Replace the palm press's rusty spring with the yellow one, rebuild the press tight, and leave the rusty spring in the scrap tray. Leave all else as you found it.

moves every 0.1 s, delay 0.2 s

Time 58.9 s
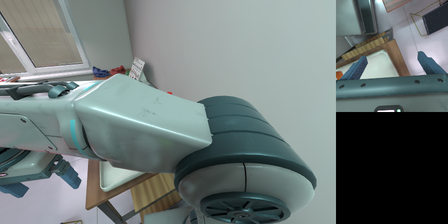C534 R430579279500600500401500484110e517525269 E491535

hold
E507501
E526504
E554508
E586512
E616516
E641520
E659522
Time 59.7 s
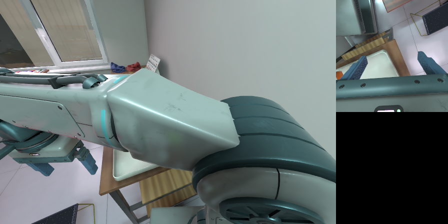C536 R440578291500600500400500501110e524525266 E501536

E669524
E670524
E663523
E647521
E624517
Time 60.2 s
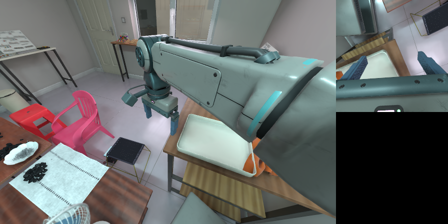C542 R503576319500600500430500572110e545523241 E546543

E595513
E561508
hold
hold
hold
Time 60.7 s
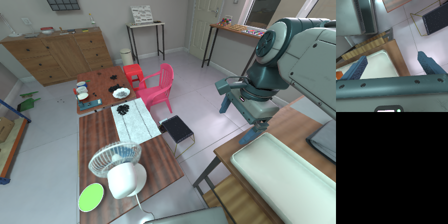C547 R556574303500600500486500599110e543521215 E582548

hold
hold
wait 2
E510499
E533497
E565495
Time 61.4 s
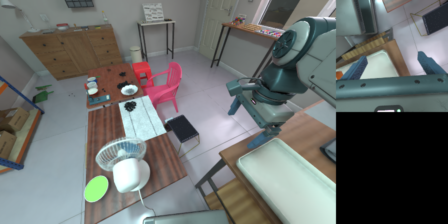C547 R559574300500600500490500600110e543521214 E585548

E600492
E628489
E648487
E656487
E651487
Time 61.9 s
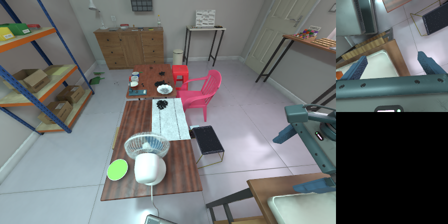C545 R582575271500600500531500595110e533521199 E609546

E635488
E608491
E572494
hold
hold
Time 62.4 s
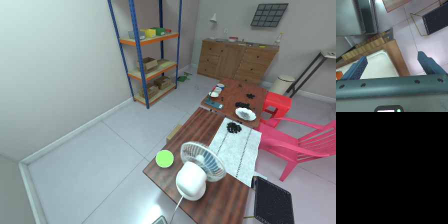C542 R590576209500600500586500552110e505523186 E649542

hold
hold
hold
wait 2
B497500506
B488500520
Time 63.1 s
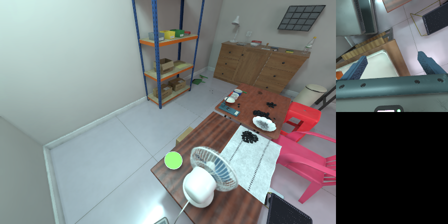C541 R588576201500600500590500544110e501523186 E655542

B476499539
R499500503 B466498557
B460498566
B459498566
B463498559
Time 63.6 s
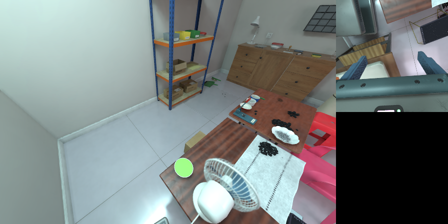C541 R588576201500600500590500544110e502523184 E655542

R500499500 B471499547
R500499499 B483499527
R500500498 B493500508
R500500497 B495500499
R500500498 B490500497
